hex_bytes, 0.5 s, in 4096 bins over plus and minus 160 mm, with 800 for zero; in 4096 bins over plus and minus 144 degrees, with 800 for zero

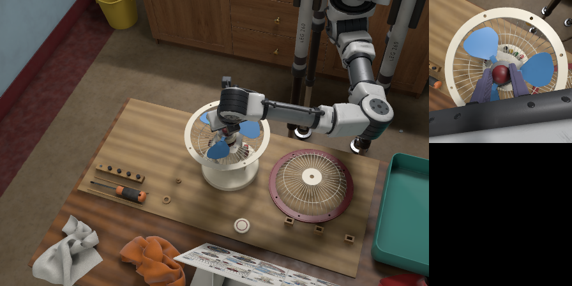R -55 1057 777, -13 91 40, 95 0 33, 30. Base. Camera 1297, -7 83 56, 100 8 0

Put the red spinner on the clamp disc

80780D8118008008009E6800800800
